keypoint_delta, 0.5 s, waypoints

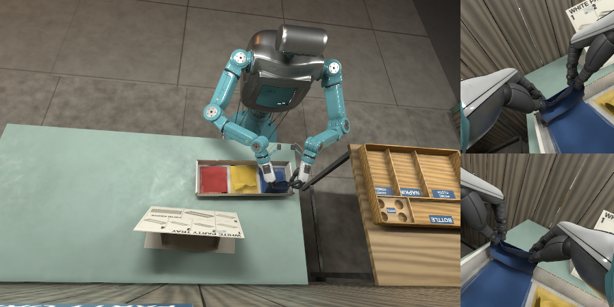R 357 1157 388, 39 90 -20, 4 -23 -97, 0, tips 14 41 126, 22 53 127, 5 53 126. L 449 1157 393, -33 92 -22, -4 22 97, 0, tips 14 -40 125, 21 -51 126, 4 -51 125. Base. Camera 2076, 11 90 42, 99 -13 0

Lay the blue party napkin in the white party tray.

R492529558501496476502491478t502522493i498486494m500493496 L491529566503495468504490469t502483493i498513495m500504498 B500500500
